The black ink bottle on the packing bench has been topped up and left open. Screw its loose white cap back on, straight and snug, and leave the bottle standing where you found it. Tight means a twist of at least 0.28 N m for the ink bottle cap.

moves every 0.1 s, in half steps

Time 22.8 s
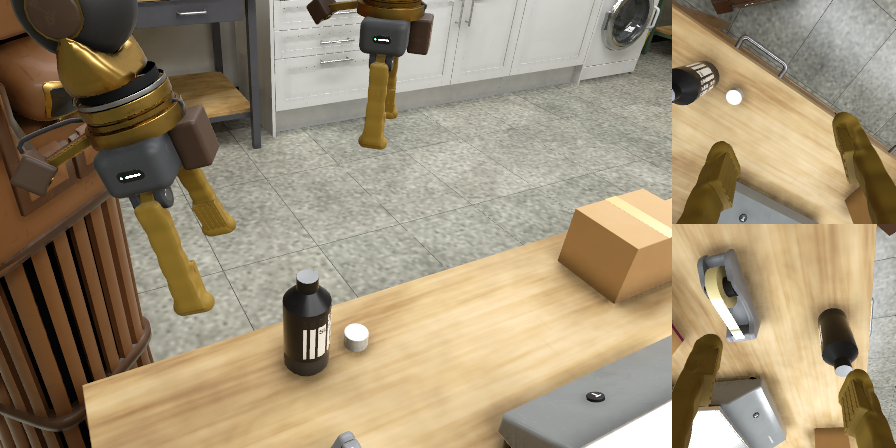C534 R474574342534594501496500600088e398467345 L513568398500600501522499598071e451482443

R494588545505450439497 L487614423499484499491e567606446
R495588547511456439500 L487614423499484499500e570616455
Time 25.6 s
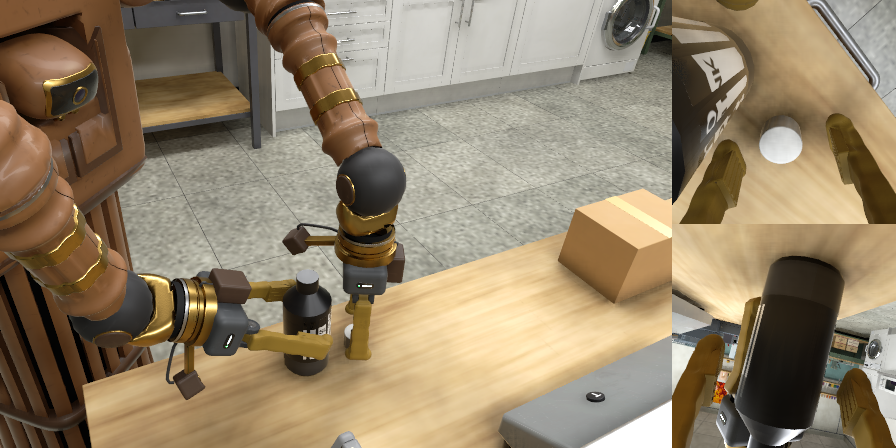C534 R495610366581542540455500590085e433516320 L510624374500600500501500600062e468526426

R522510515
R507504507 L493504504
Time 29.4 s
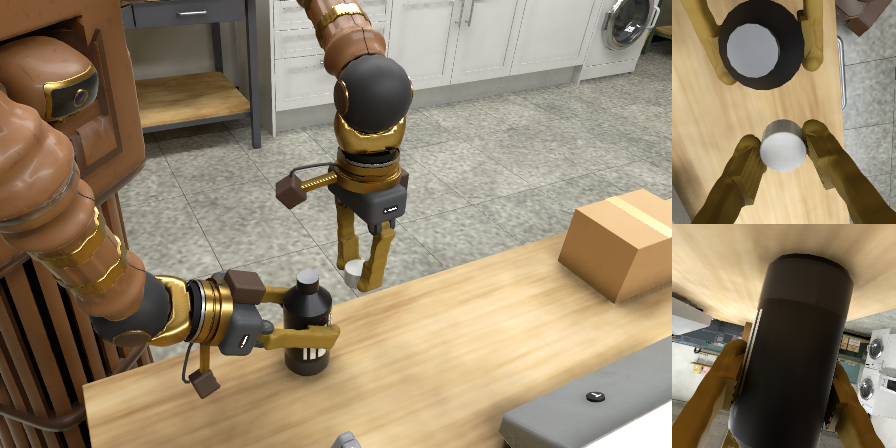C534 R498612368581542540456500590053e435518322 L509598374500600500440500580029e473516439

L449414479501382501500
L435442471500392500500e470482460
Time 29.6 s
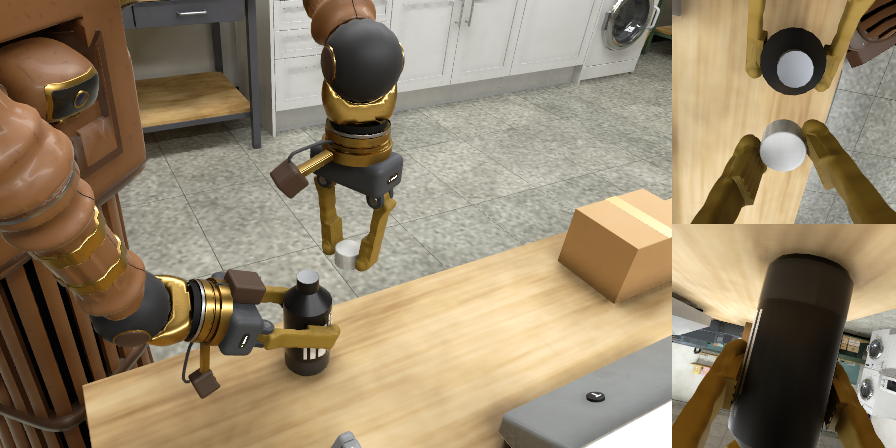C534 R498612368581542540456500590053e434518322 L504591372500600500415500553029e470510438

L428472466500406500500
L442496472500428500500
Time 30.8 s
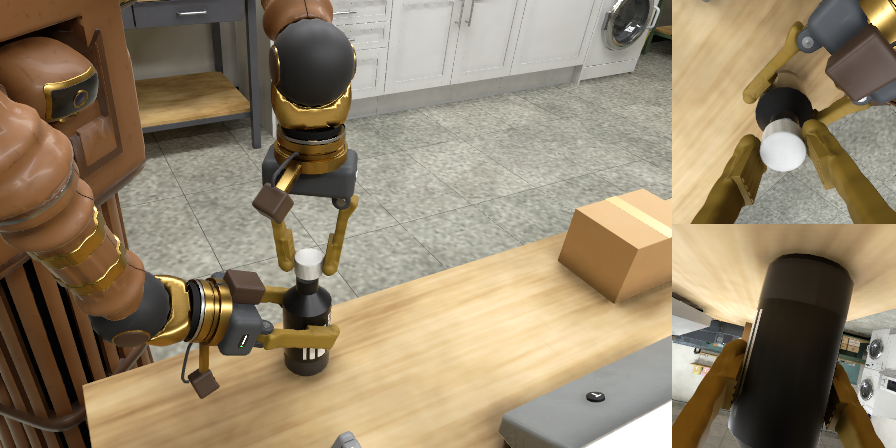C534 R498612368581542540456500590053e435518322 L494591367500600500401500510029e463505432

L494522503
L494524503
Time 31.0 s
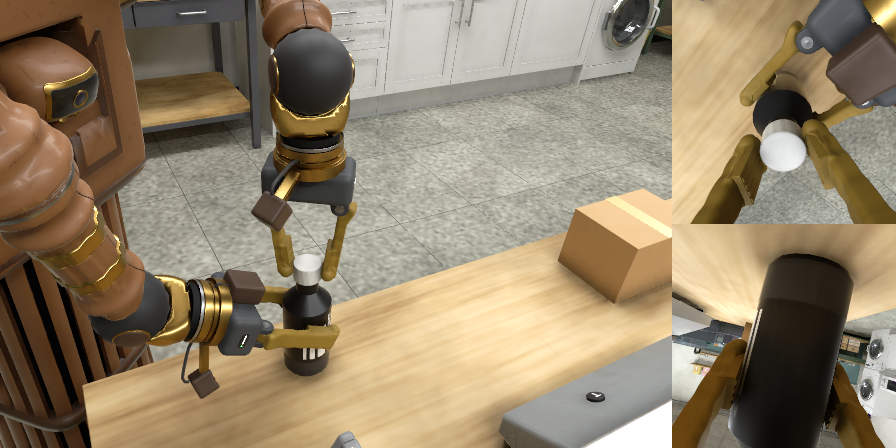C534 R498612368581542540456500590053e435518322 L494594367500600500401500510029e463506432

L496524501
L496518501499510499500
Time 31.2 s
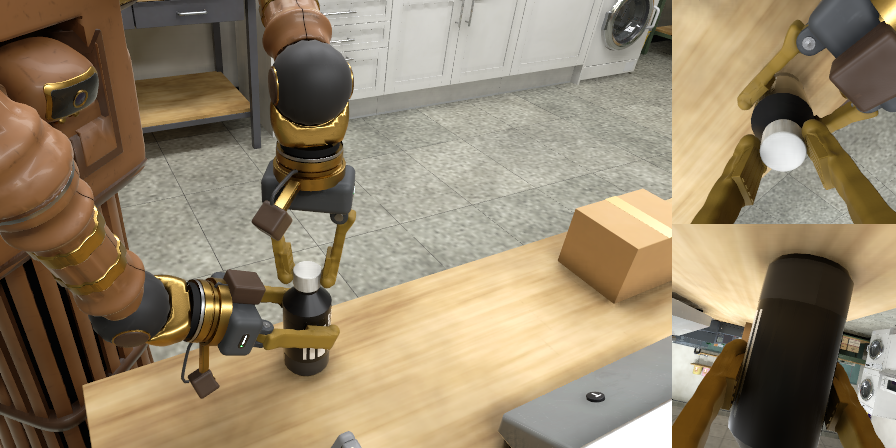C534 R498612368581542540456500590053e435518322 L494596367500600500401500511029e464507431

L496510501499528499500
L497504503499552499500e524548499
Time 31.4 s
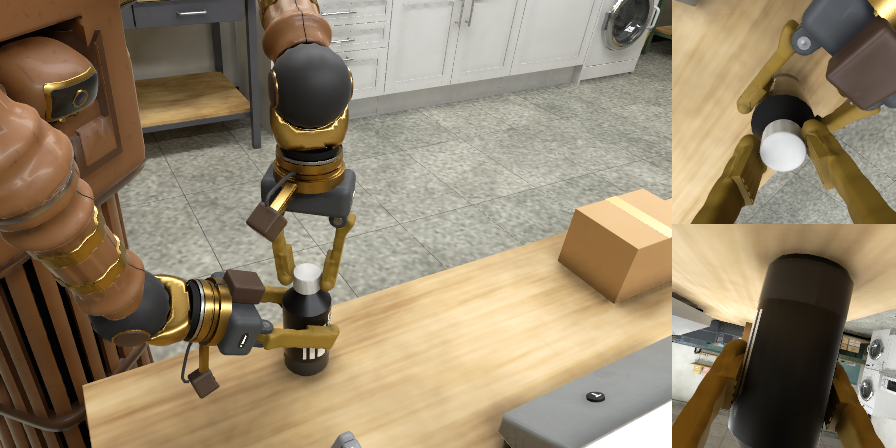C534 R498612368581542540456500590053e435518322 L494596367500600500402500520029e464507431

R496498501500498500500 L497504503500576500500
L499504501500598500500
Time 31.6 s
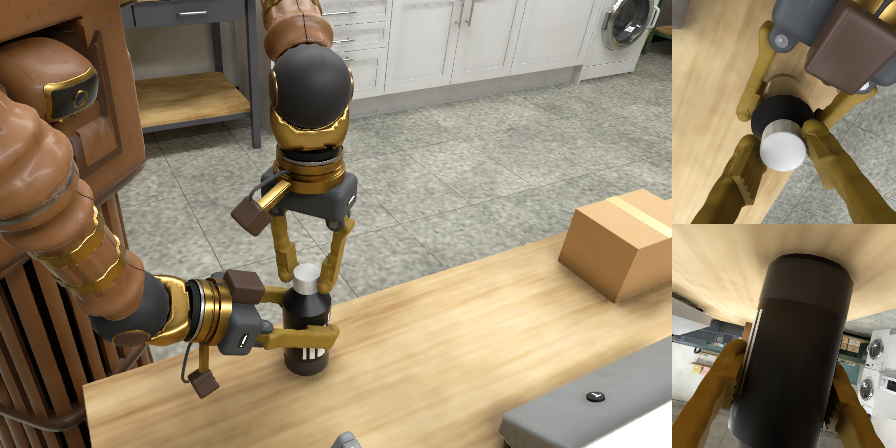C534 R498612368581542540456500590053e435518322 L494596367500600500410500544029e466509432

L497504500500614500500
L496504501499622499500e525554500
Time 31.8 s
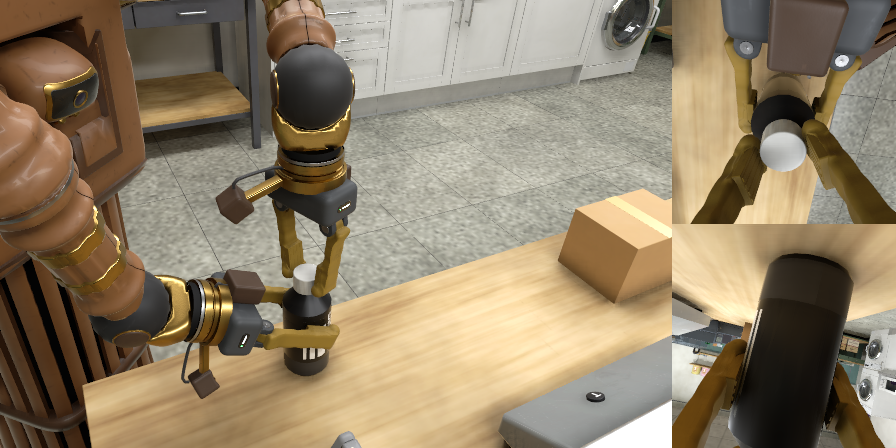C534 R498612368581542540455500589053e434518322 L494596367500600500431500573029e467510433

L496504501499626499500
R497498503 L496504501500626500500
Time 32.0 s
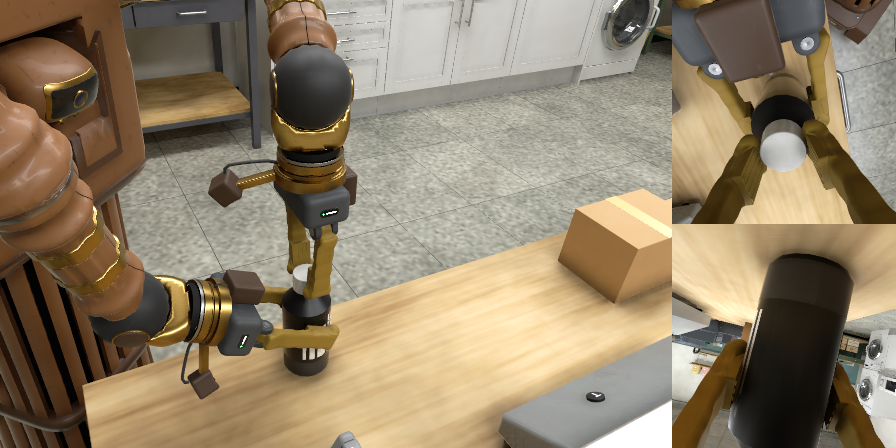C534 R498612368581542540455501589053e434518322 L495596367500600500464500593029e469512435

L496502501500626500500e521554499
L496502501500626500500
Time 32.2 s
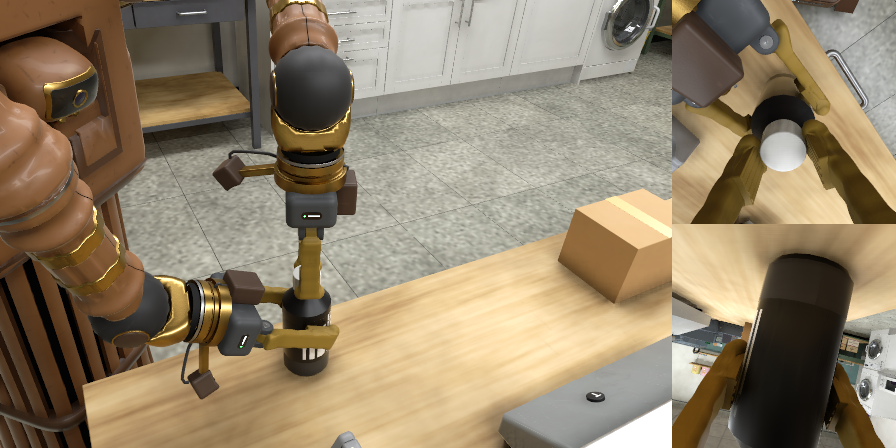C534 R498612368581542540455500589053e434518322 L495596366500600500502499600029e470514435

L494502503499626499500
L494502503500628500500e513550496
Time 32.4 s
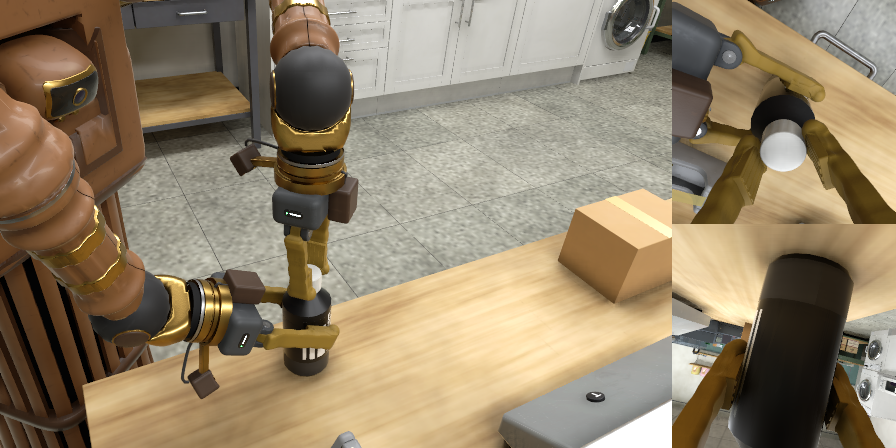C534 R498612368581542540455501589053e435518322 L495596366500600500540500592029e471515436

L493502501500628500500
L494502503500626500500
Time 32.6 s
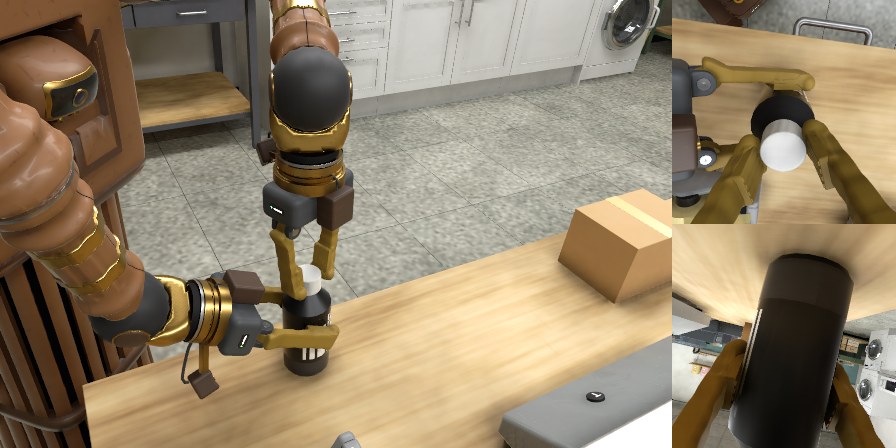C534 R498612368581542540455500589053e435518322 L495596366501600500572499569029e472517437

L494500503500626500500e511548495
L493500504500626500500
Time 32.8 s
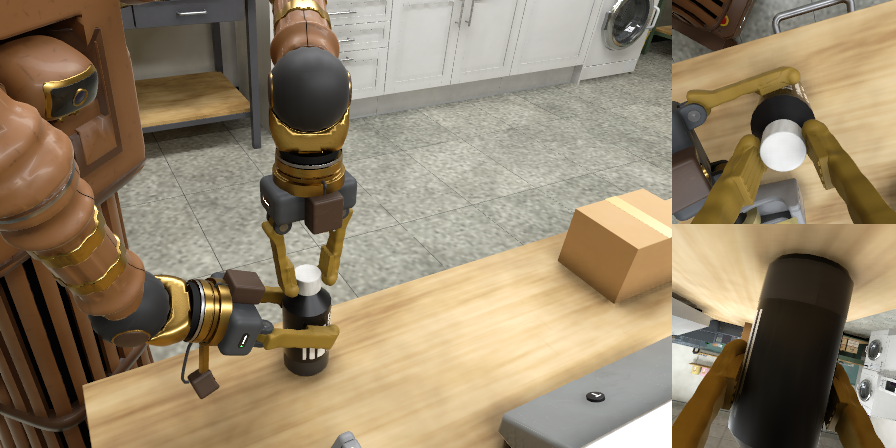C534 R498612368581542540455501589053e435518322 L494597366501600500593499536029e473519437

L493500504500626500500
L493500504500626500500e507544493
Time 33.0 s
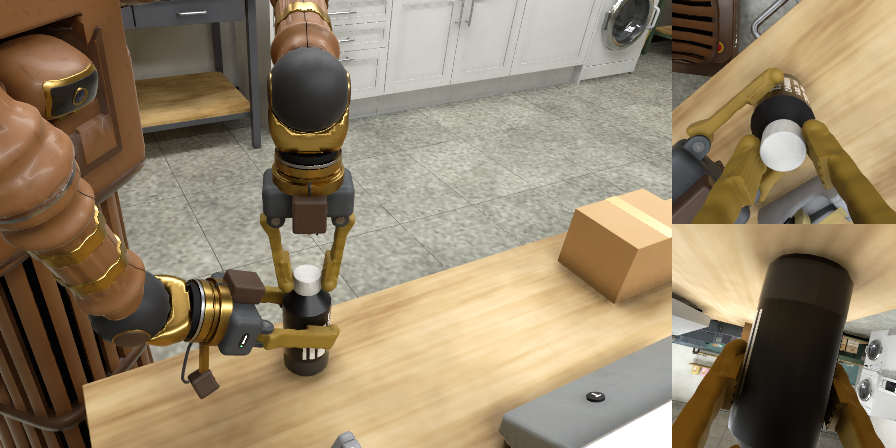C534 R498612368581542540455501589053e435518322 L494597365501600500600499498029e474520438

L494500506500626500500
L494500506500626500500
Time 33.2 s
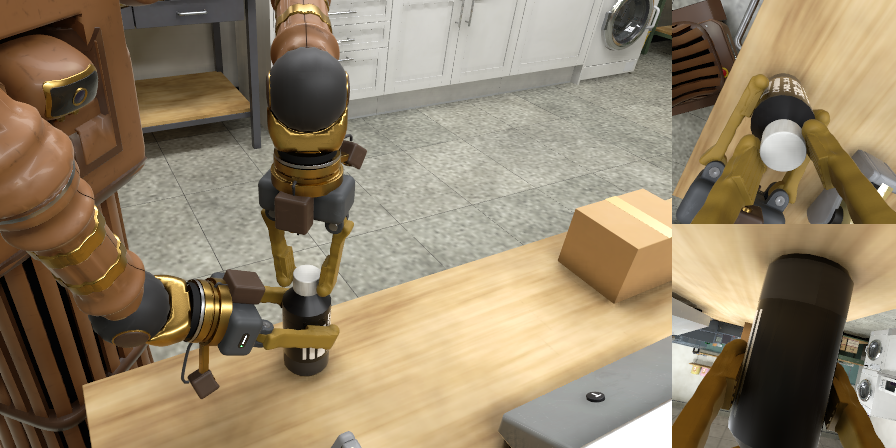C534 R498612368581543540455500589053e435518322 L494597366501600500592499460029e475522439

L494500506500626500500e503540492
L494500506500626500500
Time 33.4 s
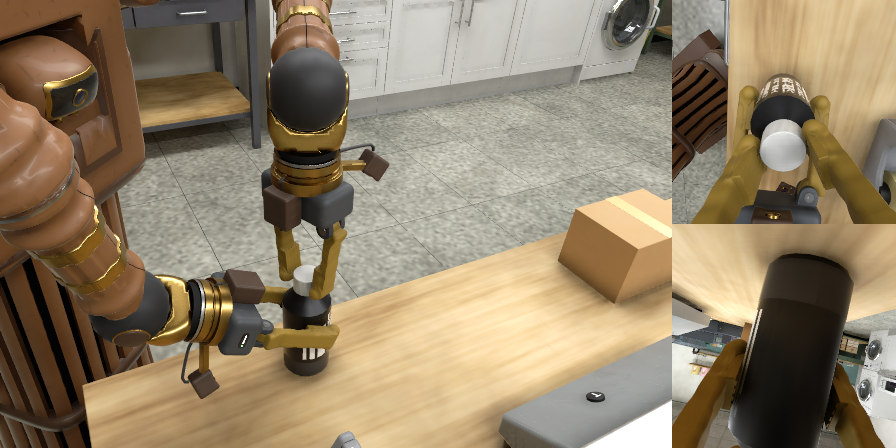C534 R498612368581542540455500589053e435518322 L494597366501600499569499428029e475523440

L496498507501626499500
L497498506501626499500e503538489
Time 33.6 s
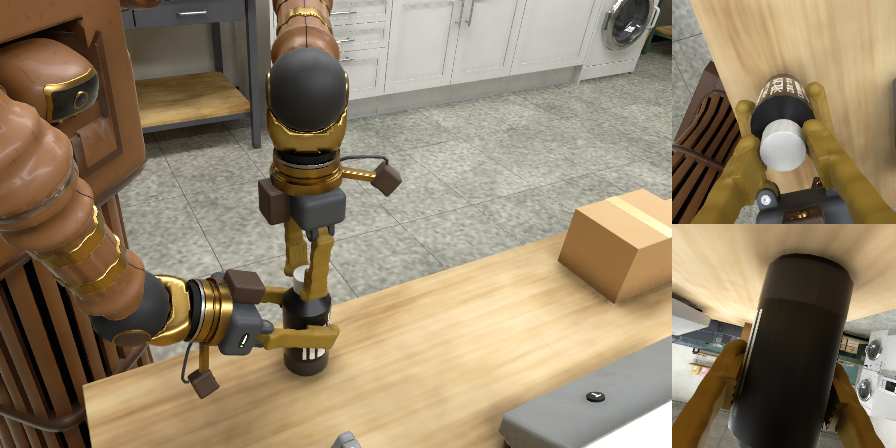C534 R498612368581543540455500589053e434518322 L493597366501600499536499407029e476524440

L497498506501626499500
L497498506500618500500
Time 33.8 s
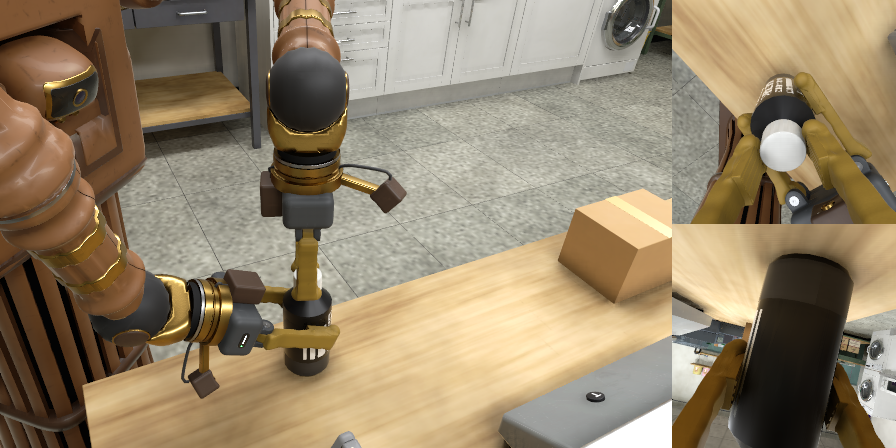C534 R498612368581542539456500590053e435518323 L494597366500600499499499400029e476526440

L496498507500608500500
L494498506501588499500e499532487
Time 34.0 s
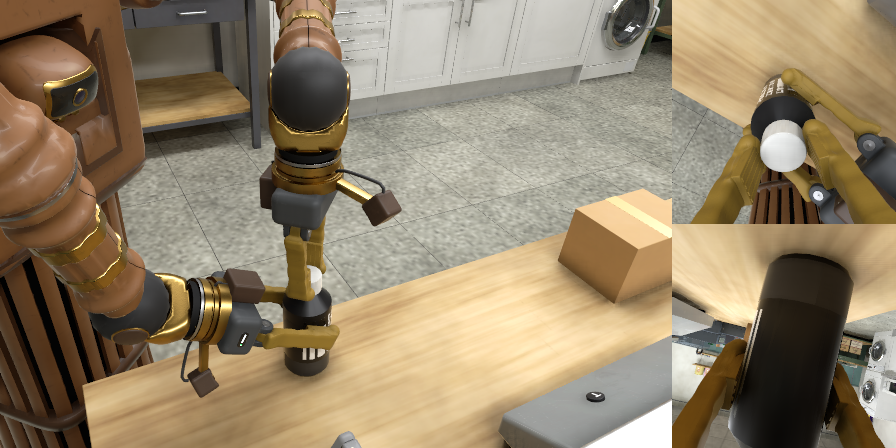C534 R498612368582542539457501590053e435518323 L493597366500600499468499405030e477526441

L496498504501570499500
L497498503500546500500
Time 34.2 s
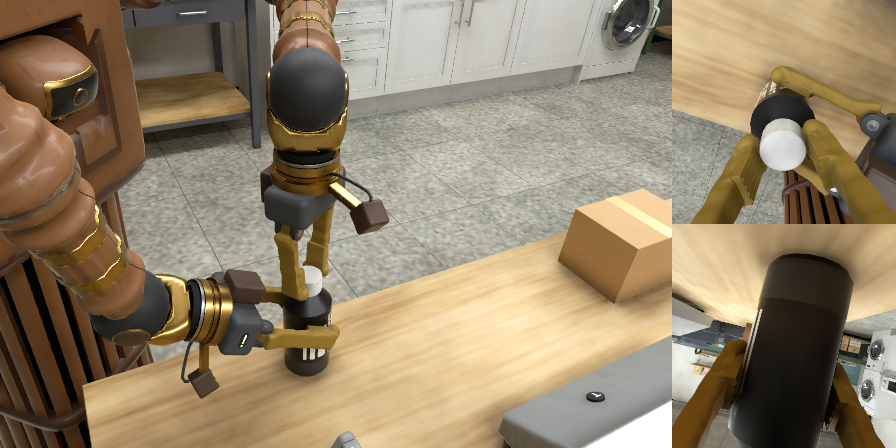C534 R498612368581542540456500590053e435518323 L493597366500600499453500412029e477527441

L497498503500524500500
hold
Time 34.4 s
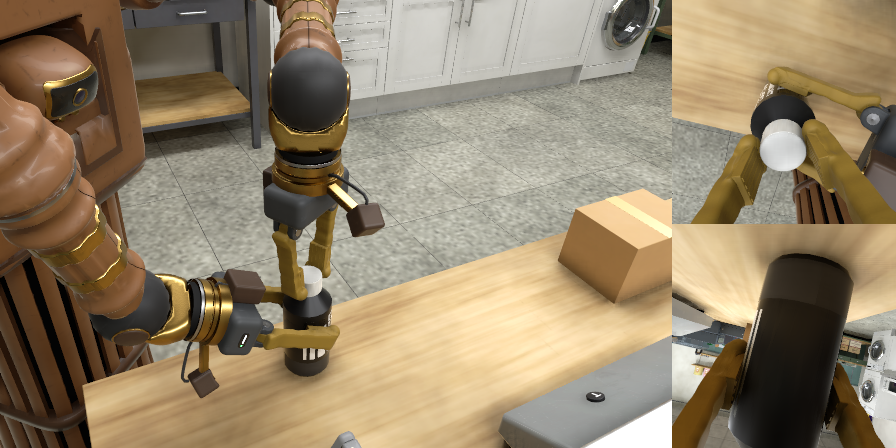C534 R498612368582543539456500590053e435518323 L494597366500600499445499416029e477528441

hold
R496498504501498499533 L496498504500502500525
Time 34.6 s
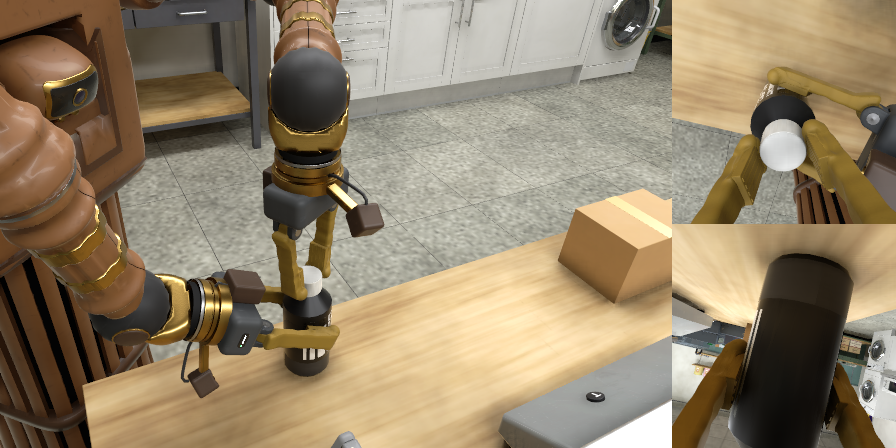C534 R498612368582542539457500590053e435518323 L494597366500600499445500416029e477528441

hold
hold
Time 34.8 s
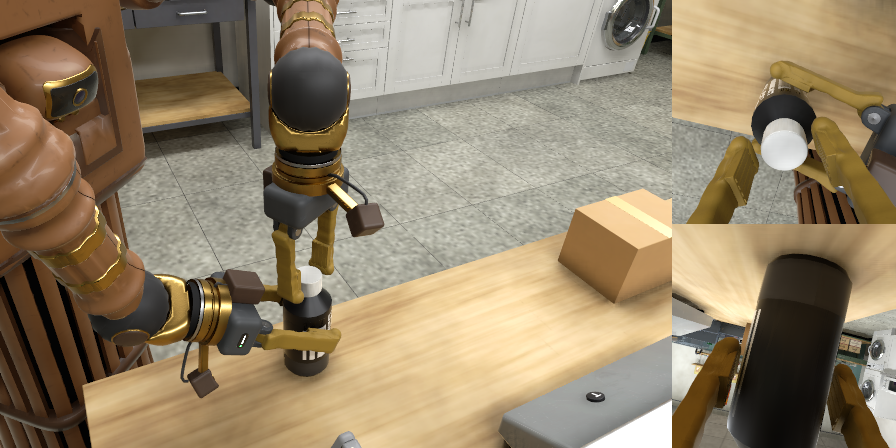C534 R498612368582542540456500590073e435518323 L494597367500600499445500416051e477528441

R497496503500498500500
L496498501500502500505
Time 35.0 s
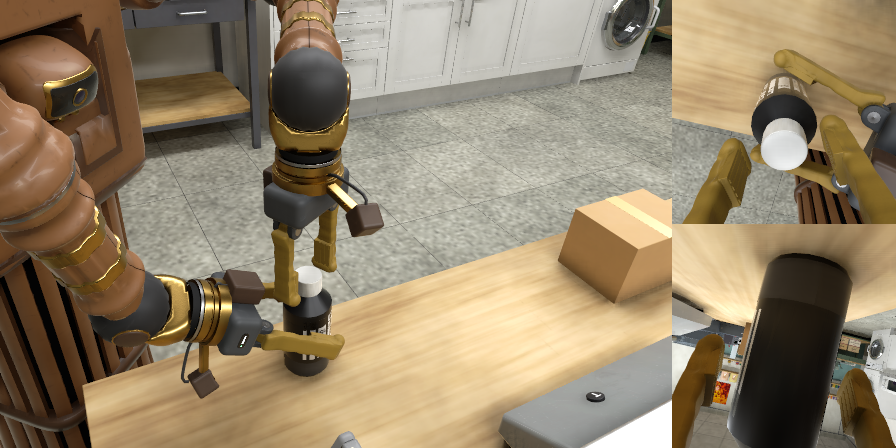C534 R498612368581542540456500590086e435518322 L494597367500600499445499417057e477528441

R487492498 L496488501
R472486491 L496472501500500500510
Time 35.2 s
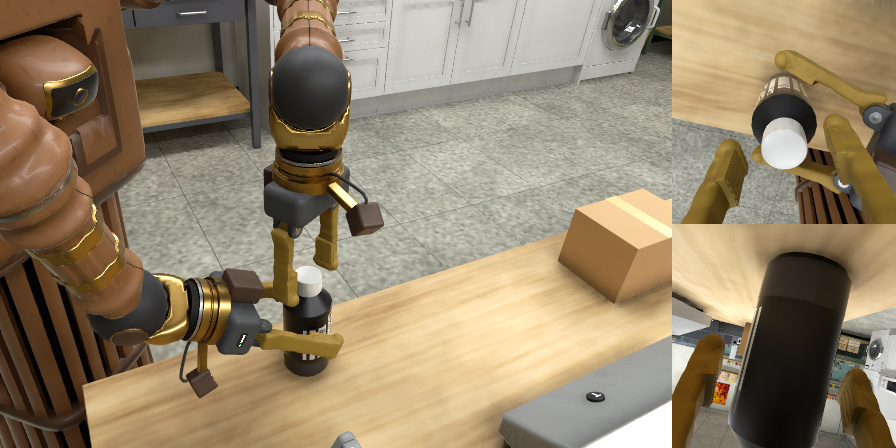C534 R497611368581542540456500590086e434517322 L494596367500600500444499417062e477527441

R448474478 L496444501
R423462466 L494416503500500500512
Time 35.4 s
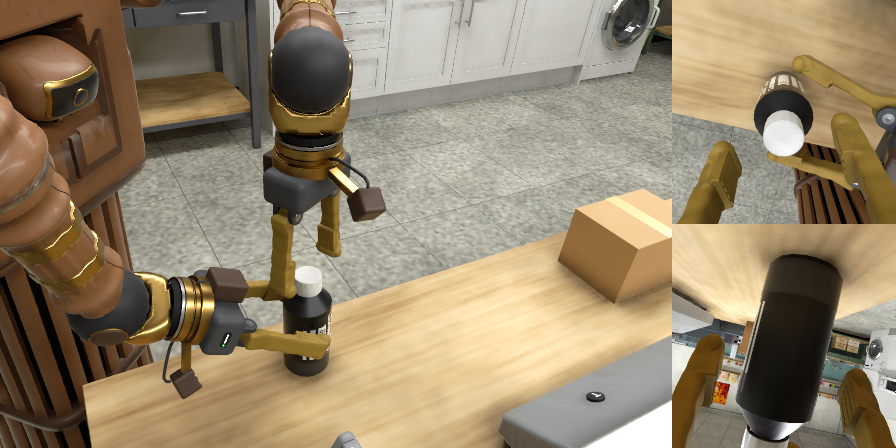C534 R492609365581543540456500590086e432515320 L494591366500600499444499417072e477525441

R409452457 L496398504
R403448455 L496392504500500500505e483472483
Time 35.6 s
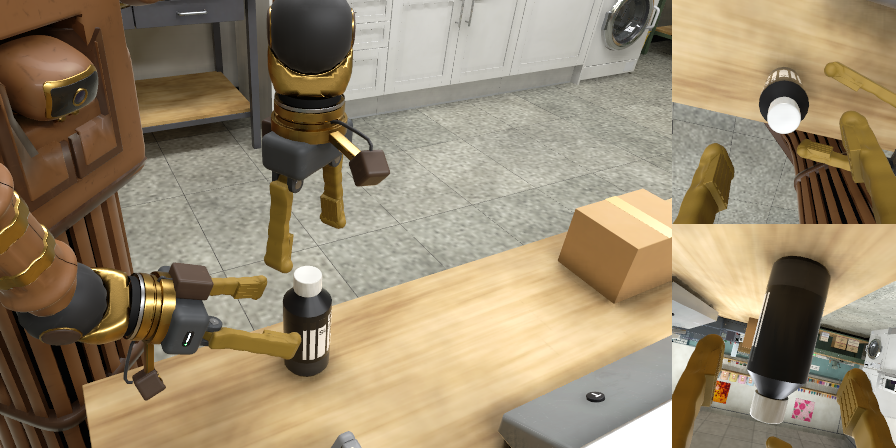C534 R484604361581543540456500590086e427511316 L494581367500600499444499417083e476520442

R416454462 L494408503
R435466473 L494432503
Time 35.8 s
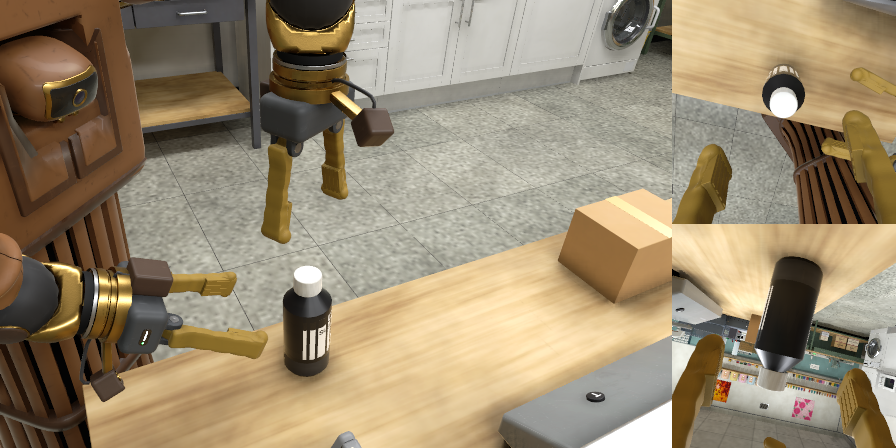C534 R477600357581542540456500590086e421507311 L493573367500600499444499417084e475516442

R461480485 L496458504
R480492494 L496480504
